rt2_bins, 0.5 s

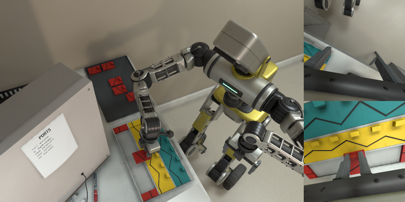R 494 -105 67, 9 -4 -99, 34 94 0, 21. L 309 209 197, 0 0 -100, 0 100 0, 110. Base. Camera 872 309 1176, -42 -44 -80, -72 69 1

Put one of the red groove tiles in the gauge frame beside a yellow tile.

0 175 191 124 127 123 128 255 128 128 128 128 128 128 0 128 128 128
